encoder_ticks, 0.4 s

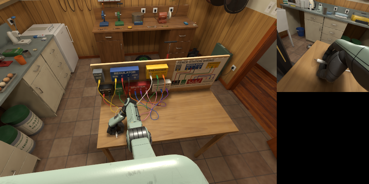R joints -93 40 32 39 -95 -87, -77 476 -2, -1 -42 -91, -100 -6 4, 7, tips 24 37 128, 24 74 131, 8 52 89, -13 48 79. Torso joints 771. Base. Head 83 48. Camera 40 77 890, 8 66 -74, 99 -12 0
987,2499,2408,2493,961,1061,7,24,37,128,24,74,131,8,52,89,-13,48,79,771,0,0,2048,2994,2595

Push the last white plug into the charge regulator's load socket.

986,2502,2396,2495,967,1056,0,22,41,128,24,66,131,8,52,89,-13,49,79,771,0,0,2048,2994,2595
